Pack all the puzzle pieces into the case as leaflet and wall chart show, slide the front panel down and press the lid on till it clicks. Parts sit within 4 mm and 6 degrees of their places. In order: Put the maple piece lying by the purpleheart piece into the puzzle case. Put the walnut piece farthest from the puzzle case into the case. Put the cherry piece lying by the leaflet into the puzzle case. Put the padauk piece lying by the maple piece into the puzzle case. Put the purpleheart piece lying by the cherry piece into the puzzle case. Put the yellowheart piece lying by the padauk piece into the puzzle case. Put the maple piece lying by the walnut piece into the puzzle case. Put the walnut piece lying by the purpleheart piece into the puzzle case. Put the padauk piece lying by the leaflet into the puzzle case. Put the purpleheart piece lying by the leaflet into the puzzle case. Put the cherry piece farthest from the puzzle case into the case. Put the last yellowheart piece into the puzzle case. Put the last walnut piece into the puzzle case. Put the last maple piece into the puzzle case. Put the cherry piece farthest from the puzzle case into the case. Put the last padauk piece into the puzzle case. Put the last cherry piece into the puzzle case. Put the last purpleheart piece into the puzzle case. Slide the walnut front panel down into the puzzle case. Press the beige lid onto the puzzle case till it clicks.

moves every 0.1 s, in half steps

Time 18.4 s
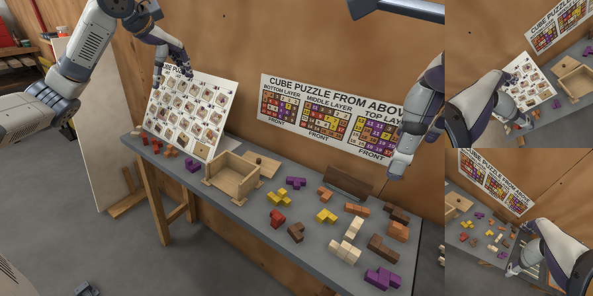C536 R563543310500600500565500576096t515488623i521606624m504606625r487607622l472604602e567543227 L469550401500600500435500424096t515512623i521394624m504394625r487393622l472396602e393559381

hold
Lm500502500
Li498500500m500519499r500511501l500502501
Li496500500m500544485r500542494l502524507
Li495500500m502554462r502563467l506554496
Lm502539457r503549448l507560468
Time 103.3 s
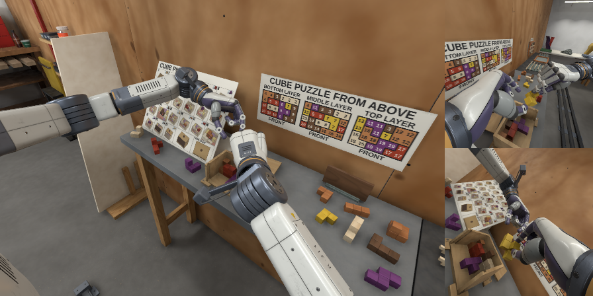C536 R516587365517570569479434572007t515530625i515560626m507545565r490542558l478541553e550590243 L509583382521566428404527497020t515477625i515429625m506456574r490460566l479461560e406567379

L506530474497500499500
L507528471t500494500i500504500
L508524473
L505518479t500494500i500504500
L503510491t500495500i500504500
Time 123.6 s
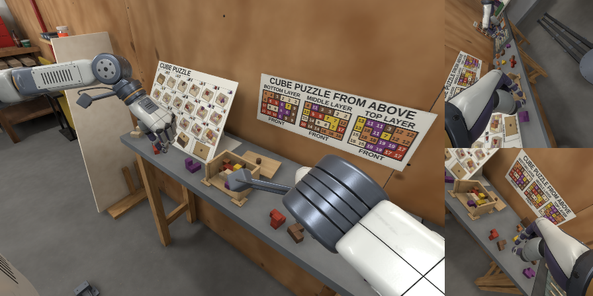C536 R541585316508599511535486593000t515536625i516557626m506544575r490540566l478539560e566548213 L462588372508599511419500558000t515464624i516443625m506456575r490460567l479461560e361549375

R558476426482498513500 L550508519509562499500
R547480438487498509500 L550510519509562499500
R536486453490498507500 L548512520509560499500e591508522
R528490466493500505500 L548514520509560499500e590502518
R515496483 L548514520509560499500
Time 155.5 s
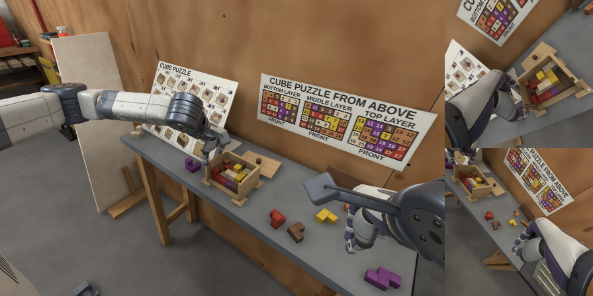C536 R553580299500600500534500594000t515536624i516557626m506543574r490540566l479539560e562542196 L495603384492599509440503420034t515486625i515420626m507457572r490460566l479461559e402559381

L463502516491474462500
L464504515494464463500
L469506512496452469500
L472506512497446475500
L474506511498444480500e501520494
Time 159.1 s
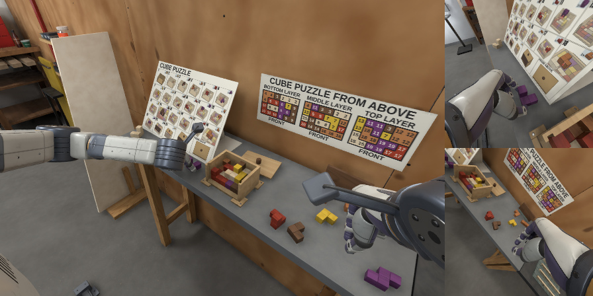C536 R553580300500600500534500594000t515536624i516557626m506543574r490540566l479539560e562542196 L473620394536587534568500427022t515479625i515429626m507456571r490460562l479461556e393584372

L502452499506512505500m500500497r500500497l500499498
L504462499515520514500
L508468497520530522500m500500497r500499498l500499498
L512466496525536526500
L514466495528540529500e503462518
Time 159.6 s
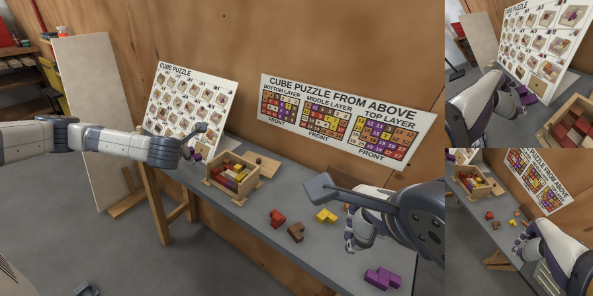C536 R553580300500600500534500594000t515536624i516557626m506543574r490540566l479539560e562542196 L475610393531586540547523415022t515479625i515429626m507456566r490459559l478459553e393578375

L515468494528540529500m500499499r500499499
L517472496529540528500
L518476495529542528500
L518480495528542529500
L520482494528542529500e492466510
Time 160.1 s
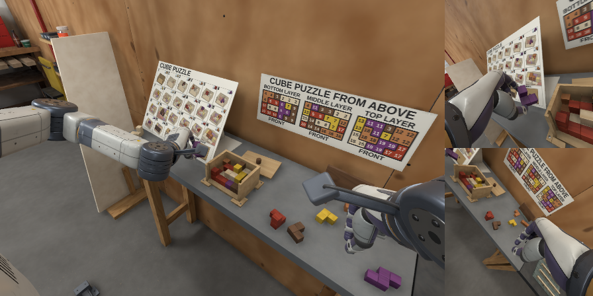C536 R553580300500600500534500594000t515536624i516557626m506543574r490540566l479539560e562543196 L479603392525582552504553415022t515479625i515429626m507455565r490458559l478459553e393570379

L523484494528542529500e492466510
L523484494529542528500e487468509
L523486494529542528500e487470506
L523488494528540529500e487470506
L523490494528542529500e482470505
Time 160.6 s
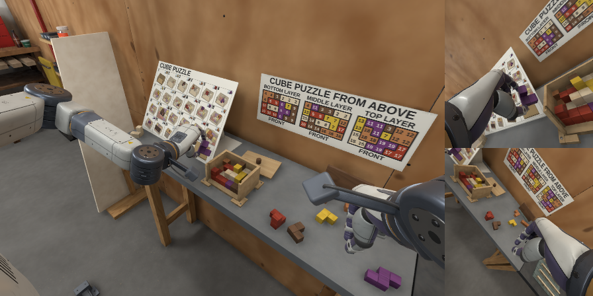C536 R553580300500600500534500594000t515536624i516557626m506543574r490540566l479539560e562542196 L485600391525574563459567438022t515479625i515429626m507455565r490458559l478459553e390561381

L521492492528542529500e479470505
L521492492528542529500e481468504
L523492494528542529500e482468503
L525492495529542528500e483464504
L525494495529542528500t501493498i500508498
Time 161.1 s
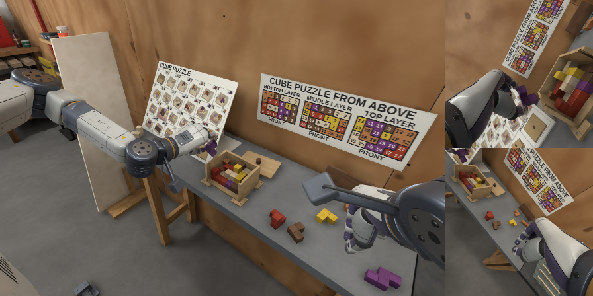C536 R553580300500600500534500594000t515536624i516557626m506543574r490540566l479539560e562542196 L492597390532563571424562479022t515479625i515429626m507455565r490458559l478459553e386553382

L524494496528542529500
L524494496528542529500
L525494495528542529500
L527494493528542529500e502456503
L528492495528542529500e508448502
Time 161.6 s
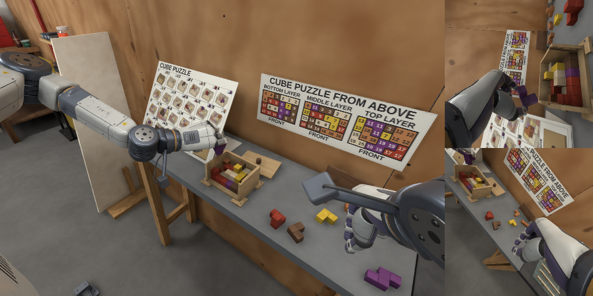C536 R553580300500600500534500594000t515536624i516557626m506543574r490540566l479539560e562542196 L499595388543555572411538524023t515480624i514429625m507455565r490458559l478459553e384543382

L530492494529542531500
L531494493526542531500
L533496494525540529500
L531502496523534526500
L524512496518528519500
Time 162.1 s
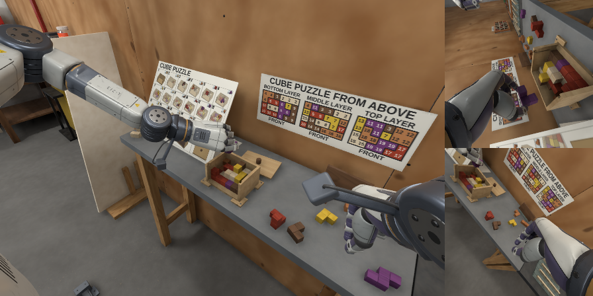C536 R553580300500600500534500594000t515536624i516557626m506543574r490540566l479539560e562542196 L508595387554550567420506560022t515480624i514429625m507455565r490458559l478459553e391530382

L515522497511518512500
L506528498505508507500
L502520499
hold
L500500500500500500500
hold
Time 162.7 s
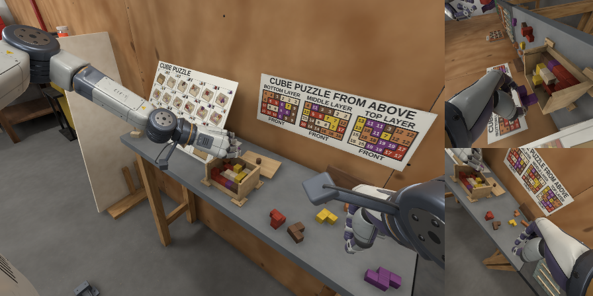C536 R553580300500600500534500594000t515536624i516557626m506543574r490540566l479539560e562542196 L509599387556550566423501564022t515480624i514429625m507455565r490458559l478459553e395530382

hold
L503500501502500503500
L506500501505502507500
L504502499
L502508499
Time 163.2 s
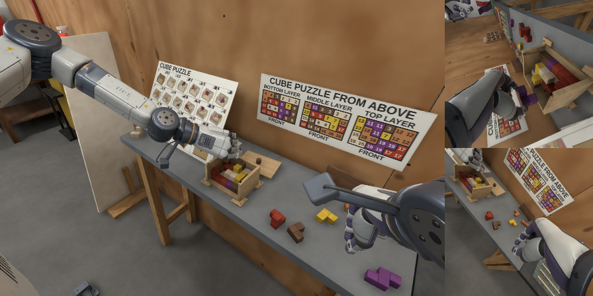C536 R553580299500600500534500594000t515536624i516557626m506543574r490540566l479539560e562542196 L510600387555551566424497565022t515480624i514429625m507455565r490458559l478459553e397528382

L500522500
L501530502
L501530504t499493499e508518502
L502522503e510512500
L503522501e504520502
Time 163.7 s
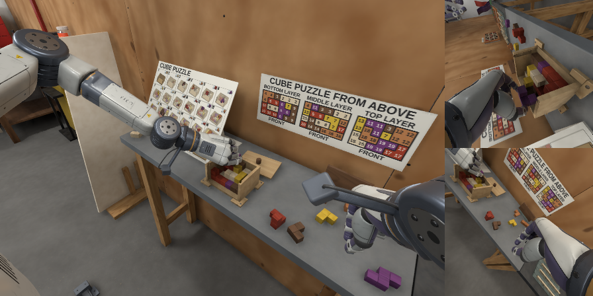C536 R553580300500600500534500594000t515536624i516557626m506543574r490540566l479539560e562543196 L510606387555551566424497565023t514480624i514429625m507455565r490458559l478459553e399532382

L501522502
L498518501
hold
hold
hold
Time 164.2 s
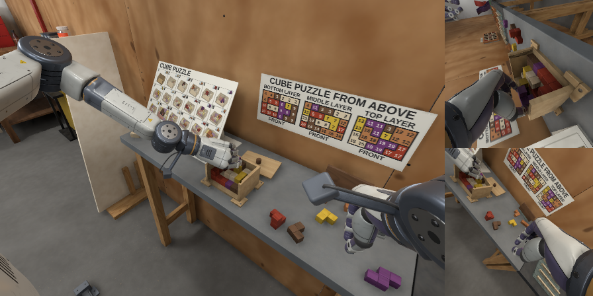C536 R553580300500600500534500594000t515536624i516557626m506543574r490540566l479539560e562542196 L510609387555551566424497565023t514480624i514429625m507455565r490458559l478459553e399536383

L500498500t501496500i501503500
Lt501500500i500500501
L500498500t500502500i500498500
L501496502t500504500i500496500
L501484502t499504500i500497499
L500470500t500502500i500496500m500500502r500501502l500500501
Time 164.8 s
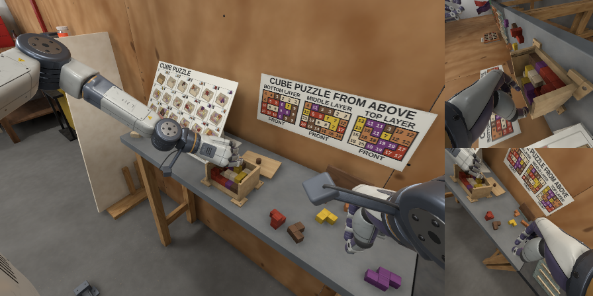C536 R553580300500600500534500594000t515536624i516557626m506543574r490540566l479539560e562542196 L510606387555551566424497565029t514484624i515425625m507455565r490458559l478459553e399535383

L499460498m500501505r500500502
L500460500t500499500m500500506r500500502l500500502
L500474500m500500505r500500502l501502503
Lm500500504l501502503
Lr500500502l501501504
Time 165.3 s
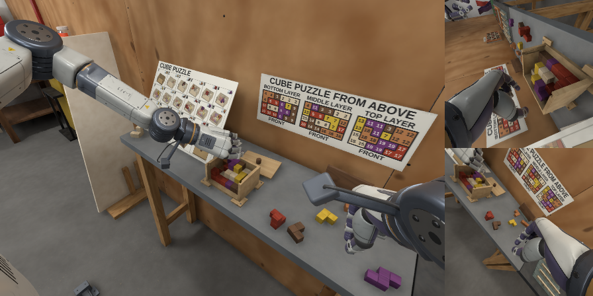C536 R553580300500600500534500594000t515536624i516557626m506543574r490540566l479539560e562542196 L510600387555551566424497565029t514484624i515423626m507456573r490459562l479461557e398528382

Lr500500502l500500502
R504502502t500495500i500506499 Lr500500502l500500502
R518508512500502500500t500486500i499515499 Lr500500502
R538516523500504500500i499514500
R558526535500508500500 Lr500501501
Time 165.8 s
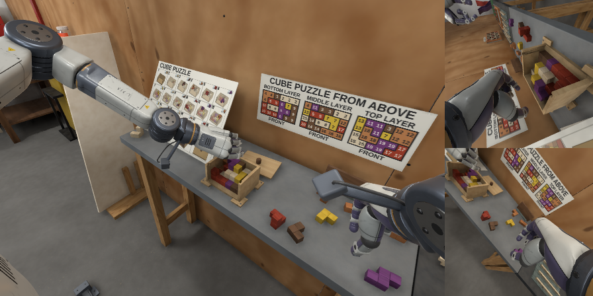C536 R558582303500600500536500593017t515524624i515570625m506544574r490540566l479539560e563543198 L510600387555551566424497565029t514483624i515423626m507456574r490459565l479461559e398528382

R574534544500512500500 Lr500501501
R586540550500514500500
R593542553502516499500
R595542556502518499500e512512555
R595542556501520497500e510512564
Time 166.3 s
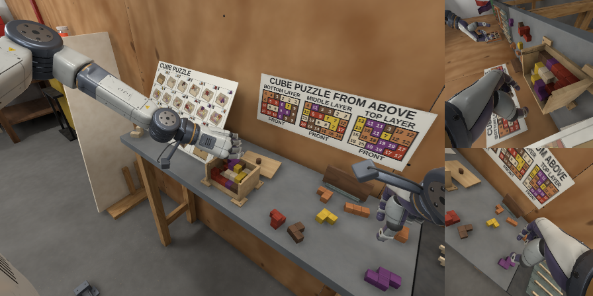C536 R581593316500600500549500587020t515523624i515571626m506544574r490540566l479539560e566547210 L510600387555551566424497565029t514483624i515423626m507456574r490460566l479461559e398528382

R596540558501518497500e508512568
R598542556502518499500
R594540554502516499500
R585540548501514497500
R570542541501512497500
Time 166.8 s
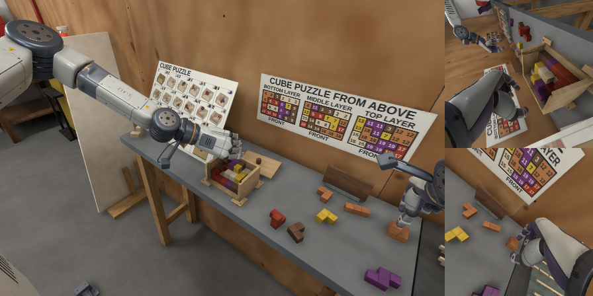C536 R605604330500600500561500580020t515523624i515571626m506544574r490540566l479539560e567551229 L510600387555551566424497565029t514483624i515423626m507456574r490460566l479461559e398528382

R553540531502508499500
R530538518502504499500
R512536506
R501522502
hold
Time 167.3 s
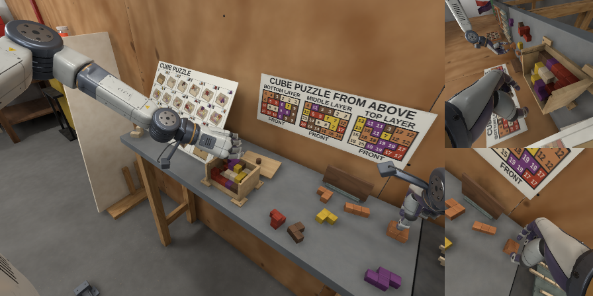C536 R610612333500600500563500578020t515523624i515571626m506544574r490540566l479539560e565556237 L510600387555551566424497565029t514483624i515423626m507456574r490460566l479461559e398528382

hold
hold
R502512499
R501526497t500505500i500494500
R499532498499502498500e498506501
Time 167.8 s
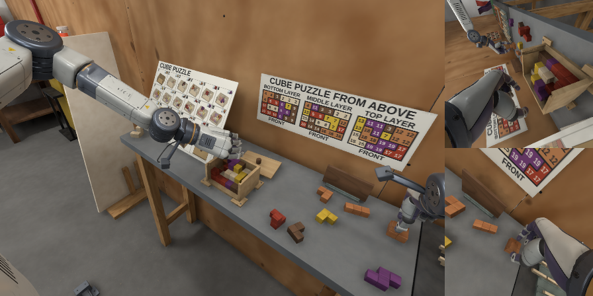C536 R610616333500600500563500578016t515525624i515568626m506543574r490540566l479539560e565557237 L510600387555551566424497565029t514483624i515423626m507456574r490460566l479461559e398528382

R500526500t500505500i500494500
R499514503t500504500i500494500
Rt499504500i500494500
R500500500t500504500i501494500
Rt500499500i500497499
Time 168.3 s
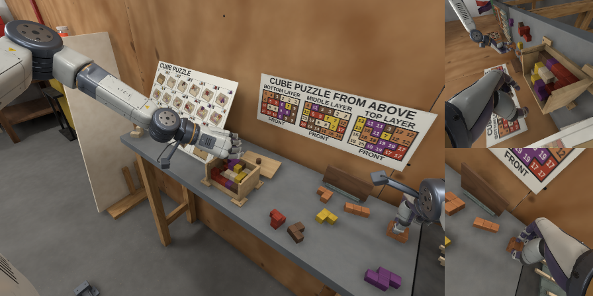C536 R610618333501600500563499577008t515529625i516562626m506543574r490540566l479539560e565558238 L510600387555551566424497565029t514483624i515423626m507456574r490460566l479461559e398528382

Rt501504499i501494498m500500499r500500499l500500499
Rt501507498i501493497m500500497r500500497l501500497
R500496500t501508498i501494498 L500498500t500504500i500496500
R500476500m500500497r500500497l501500497 L501488497492496498500
R496454501501500502500m500500497r500500497 L503478493483494497500
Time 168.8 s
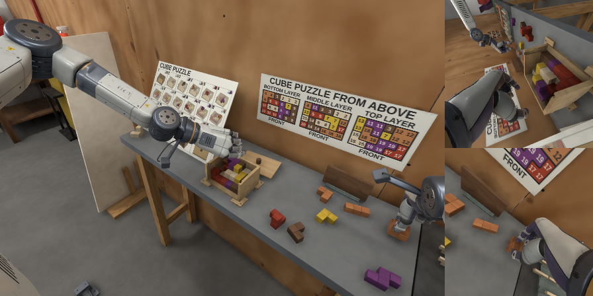C536 R610615333501600500563500577007t515530624i516560625m506544571r491540562l479539556e565557238 L510598387554553565423500564034t514487624i515420626m507456574r490460566l479461559e398528382

R478444503506500513500m500500497l500500498 L506476488471490496500
R457448508514500524500 L509482484458484492500
R439460511520498535500m500500497r499501498l500501498 L507488483450482491500
R429470513522498543500 L507490483444480490500
R424478514526500548500e501512473 L509488484443480491500
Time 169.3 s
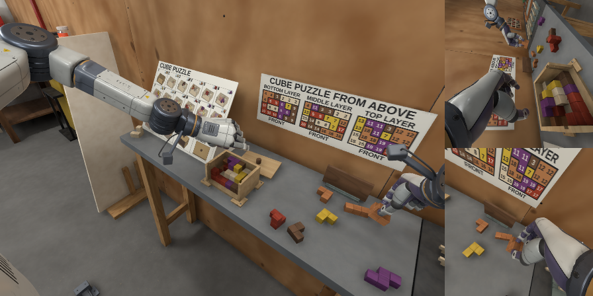C536 R595604336474595515562505578007t515530624i516560625m506544566r490541559l479540553e566556232 L512595382550573547416529545035t514487624i515419626m507456574r490460566l479461559e395529382

R424482514530500550500e499518471 L507490485443480491500
R430484512531500552500m500500499r500501499l500501499 L507490485444480490500
R435486511529500553500 L505494487444478490500
R434488514529500553500 L506494488443478491500
R434490514528500551500 L506494491443480491500
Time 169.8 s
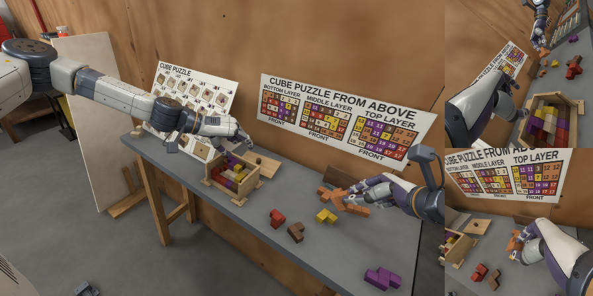C536 R576599341436567537559512580007t515530624i516560625m506544566r490542558l478541553e565563226 L514593377551585514414550507035t514487624i515419626m507456574r490460566l479461559e392536383

R433490512528500551500 L506494491443480488500
R433490512530498550500 L505496489444480490500
R430490515531498552500 L504496488444480490500e489540498
R425490515529500553500 L505496489444480490500
R421490516529500553500 L504498488443478491500
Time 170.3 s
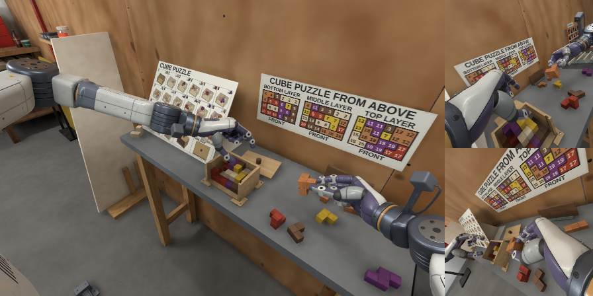C536 R556594345415521548552516584007t515530624i516560625m506544565r490542558l478541552e559578223 L516592373559579482421551465035t514487624i515419626m507456574r490460566l479461559e389547383

R417488517529500548500 L504498488443478491500
R419488517525500543500 L503498486443480488500
R427488517521500537500 L504498488443480488500
R441490514514500527500 L504498485443480491500
R458494510510500518500 L506498484444480490500
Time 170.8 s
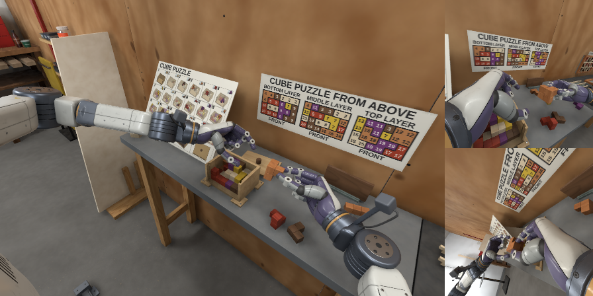C536 R538590349414484549547516587007t515530624i516560625m506544565r490542558l478541552e549595224 L517590369571557458435529430035t514487624i515419626m507456574r490460566l479461559e386562380

R478496503 L506500481444478490500
R491500501502500503500 L505500479444478490500e497566478
L505498479444480490500
L507498478447482490500
L507498478455484492500
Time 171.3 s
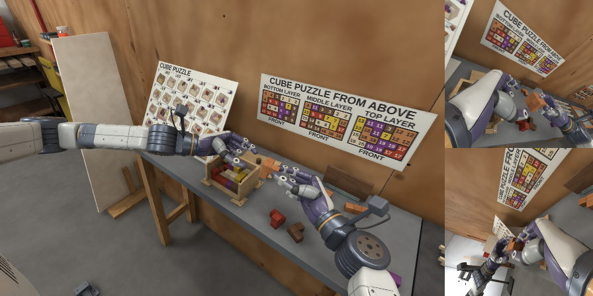C536 R536589349415480549546516587007t515530624i516560625m506544565r490542558l478541552e547598224 L519589363583527451450494413035t514487624i515419626m507456574r490460566l479461559e385578374

L505498479467488494500
L504498488481492496500
hold
hold
hold
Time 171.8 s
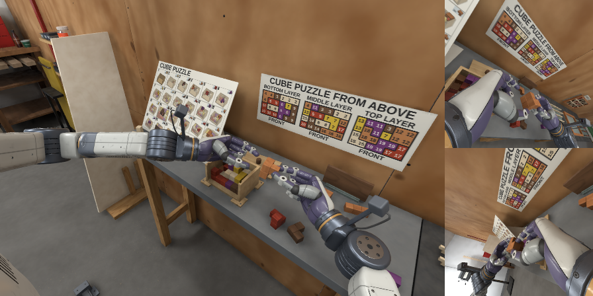C536 R536589349415481549546516587007t515530624i516560625m506544565r490542558l478541552e547597224 L520588361586519452454485412035t514487624i515419626m507456574r490460566l479461559e386585371

L510506490501502497500
L522512482499502496500
L531512478499502496500
L534510479500500493500t501494500i501505500
L529506482500500493500
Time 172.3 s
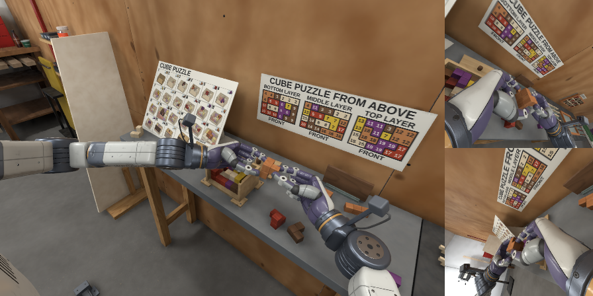C536 R536590349415481549546516587007t515530624i516560625m506544565r490542558l478541552e547597224 L526591356586515451453486413031t515484624i515422626m507456574r490460566l479461559e391591368

L523506487i500505500
L513502494501500497500t500496500i500505500
Lt500497500i500506500
Lt500497500i500501500
Lt500496500
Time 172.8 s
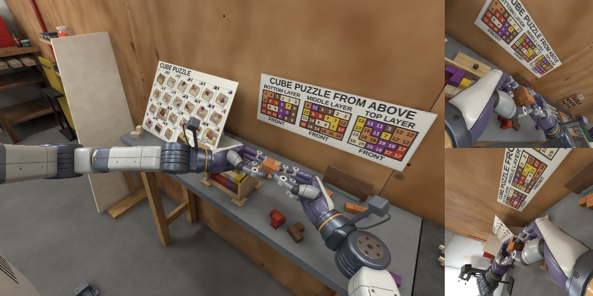C536 R536589349415481548546516587007t516530624i516560625m506544565r490542558l478541552e547597224 L529591355586514451452487413023t515479624i515426626m507456574r490460566l479461559e395594366

hold
Lt499500500i500503499
Rt501505499i500496499 Lt500497499i501509498m500500499r500500499l500500499
Rt500502500i500499500 Lt501495499m500500497r500500497l501500497
R502500499t500499500i500501500 Lt501494499
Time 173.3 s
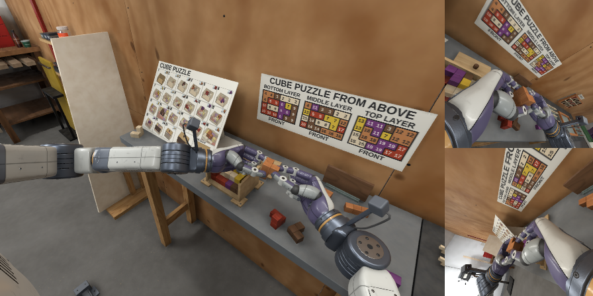C536 R536589349415481548546516587008t515529624i515561626m506544565r490542558l478541552e547597224 L529591355586514451452487413022t515479624i515428625m507456572r490460564l479461557e395594366

Rt500497500i500503500 Lm500500497r500500497l501499497
R505500497t500495500i500505500 Lm500500497r500500497
R523504487t500494500i500507500m500500502r500499503l500498502e489512498 Lm500500497l500500498
R540510477501498497500t500498500m500501504r500498503l500499504e490512492 Lm500500497r500499497l500500498
R547510473495498486500m500500504r500499506e510488486
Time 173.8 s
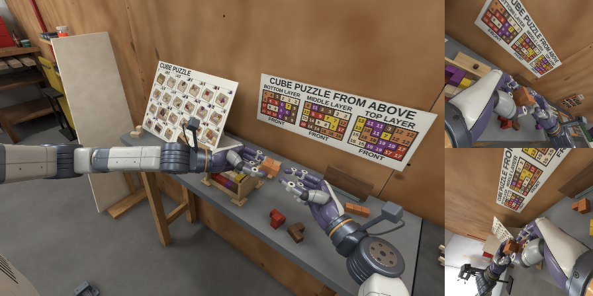C536 R542591346414482548546515588018t515524624i516569626m506544568r490540561l478540555e546599223 L528591355586514451452487413022t515479624i515428625m507456567r490459559l479460554e395594366

R547504470491496472500m500501504l500500502e531462481 L499500503501500502500i500506500m500500498l500499499
R541494462485494457500m500500502l500500502 L496498508507502510500
R533490453481492448500i499500500m500500502r500500502 L490498517516506520500e496430547
R525482448478492444500m500500502l501500502 L486498522523508530500e499402559
R518482449478492444500m500500502 L486500522530508536500e506394554
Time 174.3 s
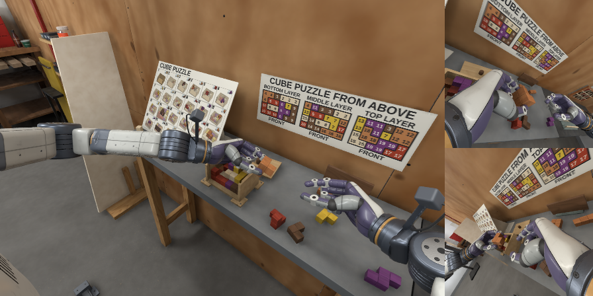C536 R551590334413526542546510588017t515524624i515569626m506544572r490540566l478540558e556584215 L526592359580533451451490413022t515479624i515428626m507456566r490459559l479460553e394582373

R511480449479492442500m500500502 L486498522533510540500e515392546
R506480452479492442500l500499501 L488496521534510545500
R501478453479492442500 L489496520534510545500
R500478454479492442500m500500501 L490498517535510544500
R497478453477492443500 L490500517535510544500
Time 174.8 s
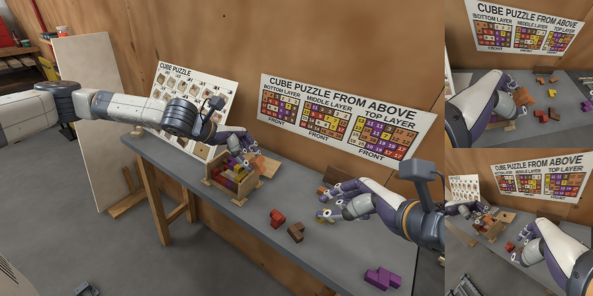C536 R553587321438573528543503590017t515524624i515569626m506544574r490540566l478539560e562565205 L522593364555574462446497416022t515479624i515428626m507456566r490459559l479460553e400558382

R495478455477492443500 L493498517535510544500e549432505
R494480453479490442500 L493500517536510545500e550430502
R495480450479490442500 L493502517535510544500
R494480446478492444500 L493504517532510543500
R494480446480494450500 L493504517531508542500
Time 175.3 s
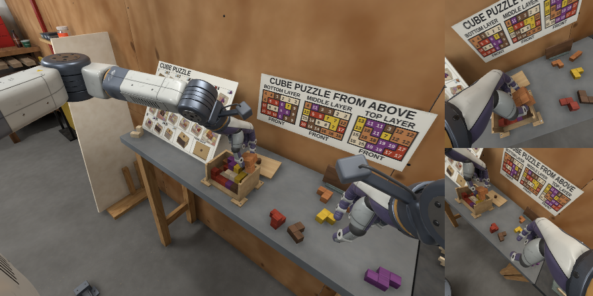C536 R553582307482598508537500593017t515524624i515569626m507544574r490540566l478539560e563555200 L519594370518597485439500421022t515479624i515428626m507456566r490459559l479460553e413543382

R495484450484494460500 L491510516530508536500
R497488461488494469500 L492514513525506529500
R498494477 L496522508515504519500
R500498493497498495500 L498526504
R500500500 L499520503502500503500
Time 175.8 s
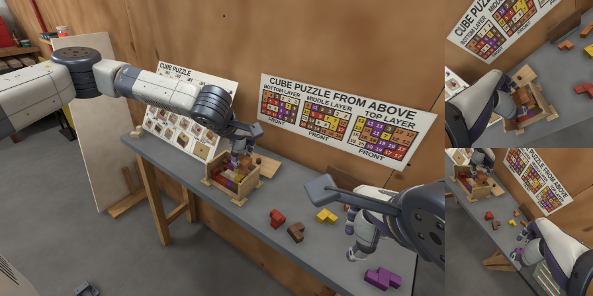C536 R553580300501600500534500594017t515524624i515569626m507544574r490540566l478539560e562552197 L516599373500600500436500423022t515479624i515428626m507456566r490459559l479460553e421539379

L501508502
hold
L499500498
L499500498499502498500t499494499i501506499r499499499
L498502501496504498500
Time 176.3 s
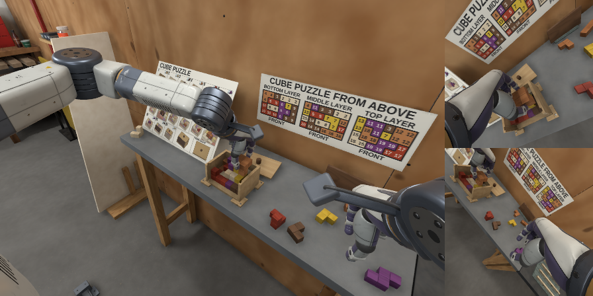C536 R553580300500600500534500594017t515524624i515569626m507544574r490540566l478539560e562552198 L516600373500600500435500424022t515479624i515428626m507456566r490458558l479460553e421540379

L497504502495506496500
L498506501e488498504
L499510498499502498500
L500520500
L500532500
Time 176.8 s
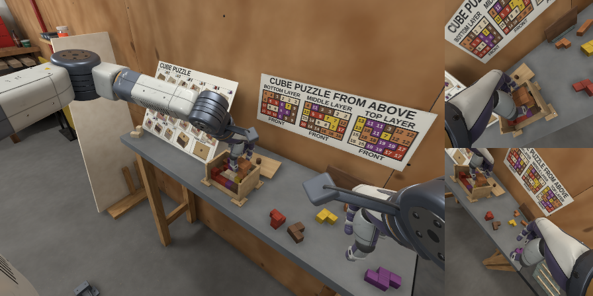C536 R553580300500600500534500594017t515524624i515569626m507544574r490540566l478539560e562552198 L516603373501600498433499425022t514479624i515428626m507456566r490458558l479460553e419541380

L503528498
L505522497
L503526498
L501532497
L502528499t502494499
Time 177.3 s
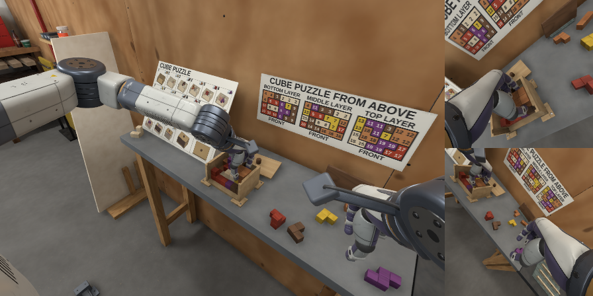C536 R553580300500600500534500594017t515524624i515569626m507544574r490540566l478539560e562552198 L517611372502600498433499425022t514479624i515428626m507456566r490458558l479460553e421545380

L500522500
L500512500
L500506500
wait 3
L500500500t500497500i500503500
L500498500t500499500i500500501
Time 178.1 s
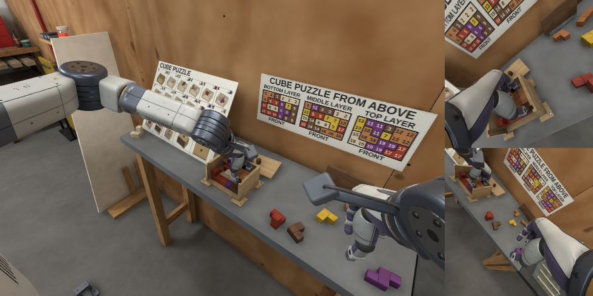C536 R553580300500600500534500594017t515524624i515569626m507544574r490540566l478539560e562552198 L517613372502600498433499425022t515479624i515427626m507456566r490458558l479460553e421547379

Lt500502500i500498500
L500496500t500504500i500496500
L499480498t500504500i500496499e498484501
L495464496502504499500m500500501r500500501l500500501e491472504
L493468493509514499500m500500505r500502503l500500503
